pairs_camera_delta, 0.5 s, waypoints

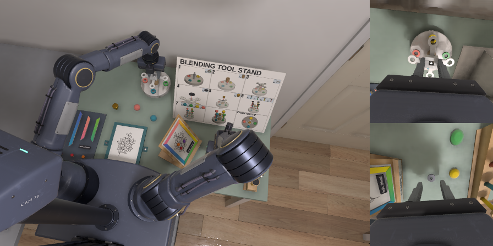R 137 141 1072, -1 37 93, 97 22 -8, 46. L -139 -218 1176, 0 37 93, 99 15 -6, 31. Base. Camera 1105, 0 -37 -93

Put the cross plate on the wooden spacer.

L: position x=+0 y=+3 z=+8 rotation rx=+0.1 ry=+0.0 rz=+0.0 grip=-6 | base forward=+0 left=+0 turn_left=+0.0
